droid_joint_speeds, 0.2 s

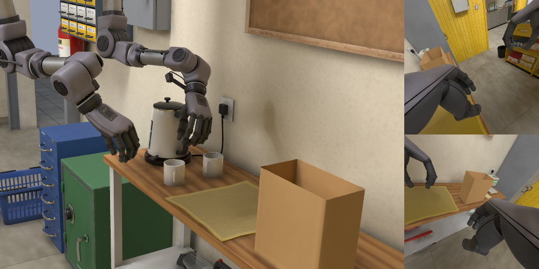R joints -1 -9 98 16 -66 -19, 459 -137 1002, -8 23 -97, 95 32 0, 31, tips 15 24 124, 23 70 125, 5 70 125, -13 70 122, -33 71 109. L joints 5 -9 89 25 -68 -25, 467 98 987, -16 -31 -94, -89 45 0, 31, tips 15 -24 124, 23 -70 125, 5 -70 125, -13 -70 122, -33 -71 109. Torso joints 725. Base. Camera 1399 -1021 1453, -58 76 -30, 78 62 4

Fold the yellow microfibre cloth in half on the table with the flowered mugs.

[0.00, 0.00, 0.00, 0.00, 0.00, 0.00, 0.68, 0.000, 0.000, 0.000, 0.000, 0.000, 0.000, 0.000, 0.000, 0.000, 0.000, 0.000, 0.000, 0.000, 0.000, 0.000, 0.00, 0.00, 0.00, 0.00, 0.00, 0.00, 0.68, 0.000, 0.000, 0.000, 0.000, 0.000, 0.000, 0.000, 0.000, 0.000, 0.000, 0.000, 0.000, 0.000, 0.000, 0.000, 0.000, 0.123, -0.161, 0.56]
